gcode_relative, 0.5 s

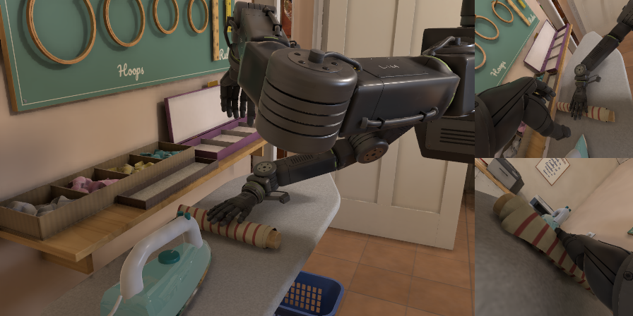R 508 122 873, 5 53 -85, 7 84 53, 24, tips 46 87 64, 22 118 84, 4 129 86, -15 121 82, -34 103 71. L 433 196 1195, 0 0 -100, -70 71 0, 62, tips 12 -2 104, 18 -77 106, 3 -76 105, -11 -76 103, -23 -76 91. Base. Camera 37 911 1366, 48 -82 -30, -87 -50 0

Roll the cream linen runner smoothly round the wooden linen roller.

T1 G91 G1 X-0.9 Y-17.9 Z-0.2 A0.0 B0.0 C0.0 S25.6
T2 G91 G1 X0.0 Y0.0 Z0.0 A0.0 B0.0 C0.0 S61.9
